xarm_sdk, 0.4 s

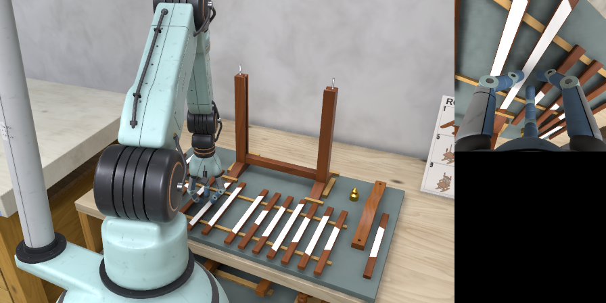R 405 135 49, -1 1 -100, 2 100 1, 25, tips 0 -20 146, 18 10 147, -18 10 147. Base. Camera -459 -393 787, 77 40 -50, 45 -89 -3
arm.set_servo_cartesian([405.4, 135.4, 49.4, 179.5, -0.4, 179.1])
arm.set_gripper_position(148)
arm.move_thumb(0.0, -20.4, 146.4)
arm.move_index(17.5, 10.3, 146.6)
arm.move_middle(-17.6, 10.3, 146.6)
base.move(0.0, 0.0, 0.0)

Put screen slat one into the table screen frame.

arm.set_servo_cartesian([405.8, 131.0, 46.6, 179.4, -0.3, 179.0])
arm.set_gripper_position(149)
arm.move_thumb(0.0, -20.5, 146.4)
arm.move_index(17.8, 10.6, 146.7)
arm.move_middle(-17.9, 10.6, 146.7)
base.move(-0.1, 0.2, 0.0)
